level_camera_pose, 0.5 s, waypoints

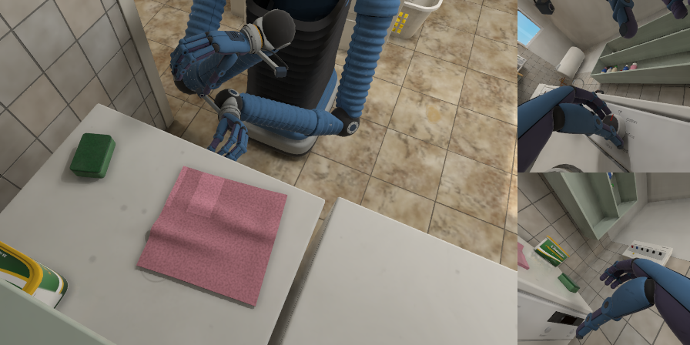R -136 589 540, -71 58 -41, -50 -82 -29, 90, tips 15 -11 143, 23 94 142, 6 94 142, -10 94 138. L -100 731 428, -43 0 -90, -74 58 35, 45, tips 15 -12 145, 23 -71 142, 6 -72 142, -11 -67 137. Camera 1508, 2 89 46, 100 -2 0
R466647385429558459450418471090t500500500i500500500m500500500r500500500 L475683357457500410426558535045t500500500i500500500m500500500r500500500

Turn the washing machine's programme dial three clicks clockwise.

R466647385429557459450418471091i500501500 L475683357457500410441576527029t501476501i499514496m500507498
